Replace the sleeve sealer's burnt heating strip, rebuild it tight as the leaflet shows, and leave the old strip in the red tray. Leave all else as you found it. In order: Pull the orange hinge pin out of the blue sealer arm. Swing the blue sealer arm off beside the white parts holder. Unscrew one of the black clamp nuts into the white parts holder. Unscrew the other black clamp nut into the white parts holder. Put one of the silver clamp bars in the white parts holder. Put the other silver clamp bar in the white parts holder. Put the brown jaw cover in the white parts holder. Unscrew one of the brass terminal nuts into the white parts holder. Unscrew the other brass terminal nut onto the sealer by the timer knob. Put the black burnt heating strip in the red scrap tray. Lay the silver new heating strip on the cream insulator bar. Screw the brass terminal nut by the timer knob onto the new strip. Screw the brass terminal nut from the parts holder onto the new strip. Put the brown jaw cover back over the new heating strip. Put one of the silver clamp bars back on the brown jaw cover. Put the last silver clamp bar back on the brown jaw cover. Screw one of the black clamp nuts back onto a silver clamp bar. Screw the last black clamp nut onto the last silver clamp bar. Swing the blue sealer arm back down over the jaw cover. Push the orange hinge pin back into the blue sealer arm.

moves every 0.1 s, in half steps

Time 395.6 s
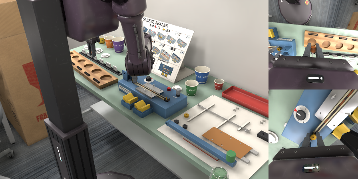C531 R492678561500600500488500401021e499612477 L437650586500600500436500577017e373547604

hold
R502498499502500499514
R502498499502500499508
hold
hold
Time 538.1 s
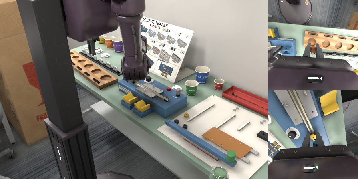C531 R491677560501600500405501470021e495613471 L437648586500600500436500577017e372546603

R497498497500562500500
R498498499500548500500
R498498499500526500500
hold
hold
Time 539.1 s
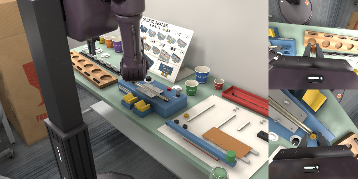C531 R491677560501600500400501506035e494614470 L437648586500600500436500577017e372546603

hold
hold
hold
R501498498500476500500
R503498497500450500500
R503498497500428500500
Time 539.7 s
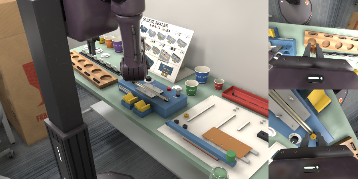C531 R491677560501600500400501493029e495614470 L437648586500600500436500577017e372546603

R503500497500414500500
R504498501500408500500
R504498501500408500500
R502500501498408501500
R502498501498410501500
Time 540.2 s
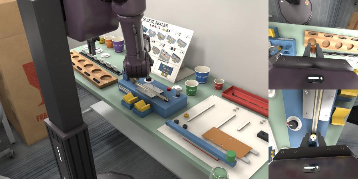C531 R492677560501600500445500416029e498613475 L437648586500600500436500577017e372546603

R500498500500424500500
R500498500500442500500
R501498498500468500500
R499498498501490502500
hold
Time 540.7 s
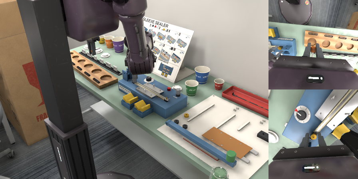C531 R492677561500600500488500401029e501612479 L437648586500600500436500577017e372546603

hold
R501500496500502500471
hold
hold
R499498498
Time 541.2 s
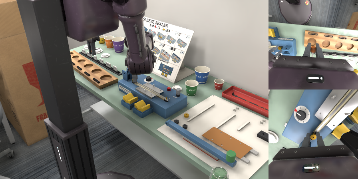C531 R492677561500600500487500401021e500612478 L437648586500600500436500577017e372546603

hold
hold
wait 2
R499498498500518500500
R499498496500540500500
R499498496500558500500
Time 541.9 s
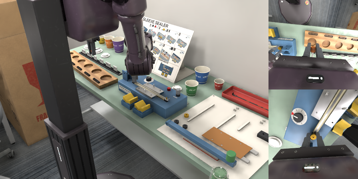C531 R492677560500600500467500406021e499612477 L437648586500600500436500577017e372546603

R499498496500570500500
R499498496500574500500
R499498496500576500500
R497498497502576499500
R497498497502574499500
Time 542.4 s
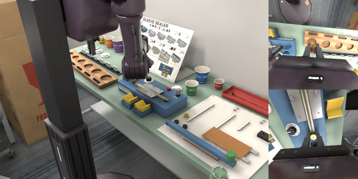C531 R491677560501600500413500450021e496613473 L437648586500600500436500577017e372546603

R497498497500574500500
R498498499500572500500
R498498499502562499500
R498498499502548499500
R499498498500526500500
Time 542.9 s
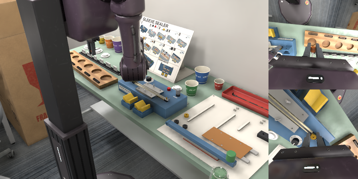C531 R491677559501600500400501505021e494614470 L437648586500600500436500577017e372546603

R500498500
hold
hold
R499498498500500500500 L499494498
hold
hold
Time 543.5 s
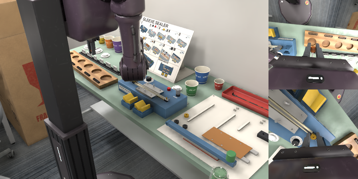C531 R491677559501600499400501507021e494614470 L437648586500600500436500577017e372546603

hold
R499498498500500500500 L501494496
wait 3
R499498498500500500515
R499498498500500500508
hold
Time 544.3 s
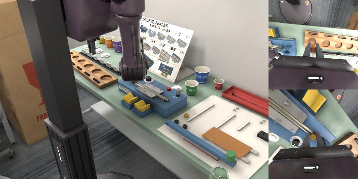C531 R491677559500600498400501507021e494614471 L437647586500600500436500577017e372546603

hold
hold
R501500496
R501500496
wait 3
L499498498
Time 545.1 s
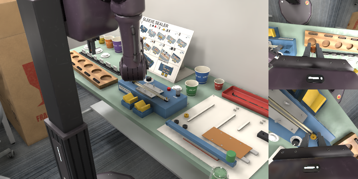C531 R491677559500600498400501507029e494614470 L437647586500600500436500577017e372546603

R501494496502498499500
R501490496
R499494498502498499500
R499496498
hold
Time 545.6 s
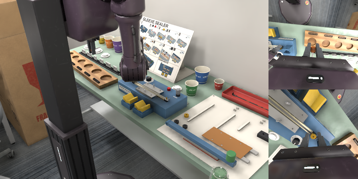C531 R491676559501600500400501506029e494614470 L437647586500600500436500577017e372546603

hold
R500502500501476502500
R502504499501450502500
R502502499500430500500
R504500499500414500500
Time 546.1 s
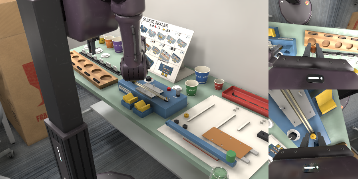C531 R491677560500600500407500464029e495614471 L437647586500600500436500577017e372546603

R504500499500408500500
R504498499500408500500
R504498499500408500500
R502498501500410500500
R502500501500424500500
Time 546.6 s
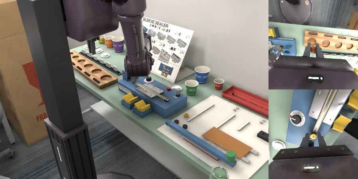C531 R492677561501600500467500406029e498613476 L437647586500600500436500577017e372546603

R502500499500442500500
R499498496500468500500
hold
hold
hold
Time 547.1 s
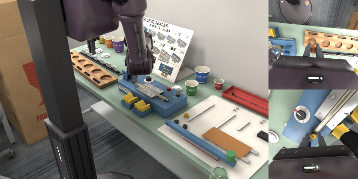C531 R492677561501600500487500401029e500612478 L437647586500600500436500577017e372546603

R499500498500500500500
hold
R501498498500500500471
hold
hold
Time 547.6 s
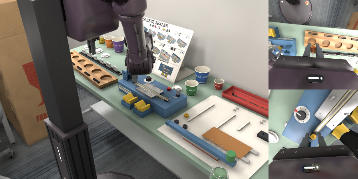C531 R492677561501600500487500401029e500612478 L437647586500600500436500577017e372546603

hold
hold
hold
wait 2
R499500496500520500500
R499500496500540500500
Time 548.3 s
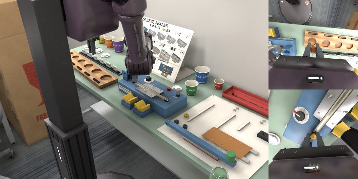C531 R492677561501600500477500403021e499612477 L437647586500600500436500577017e372546603

R498500494500558500500
R498500494500570500500
R496500495501574502500
R496500495501576502500
R496500495500576500500
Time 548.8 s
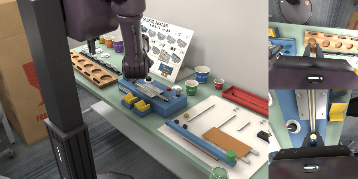C531 R492677560500600500421500438021e496613473 L437647586500600500436500577017e372546603

R496500495500576500500
R497500497502576499500
R497498497502572499500
R497498497500562500500
R498498499500548500500
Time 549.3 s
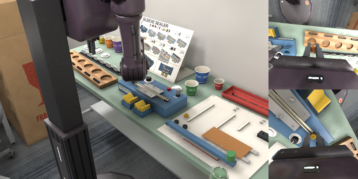C531 R491677559501600499400501498021e494614470 L436647586500600500436500577017e372546603

R499498498500526500500
R499498498
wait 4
R499502498
hold
hold
R499498498 L499494498
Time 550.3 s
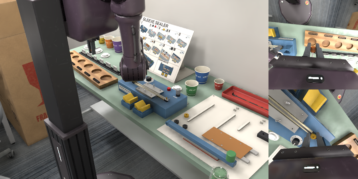C531 R491677559501600499400501505021e494614470 L437647586500600500436500577017e372546603

hold
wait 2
R499498498500500500514
R499498498500500500508
hold
hold
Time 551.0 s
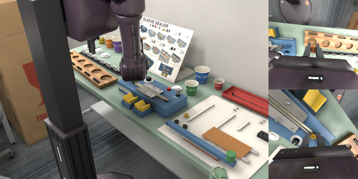C531 R491677560501600499400501505026e494614470 L437647586500600500436500577017e372546603

hold
hold
R501500496
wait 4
R499496498
R499490498
R501492498502502501500
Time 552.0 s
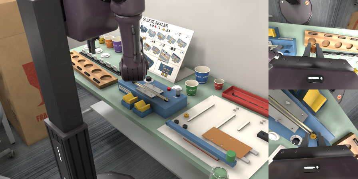C531 R491676560501600499400501505029e494614470 L436647586500600500436500577017e372546603

R501496496
R499498496500500500500
hold
R499502498500490500500
R501506498500468500500
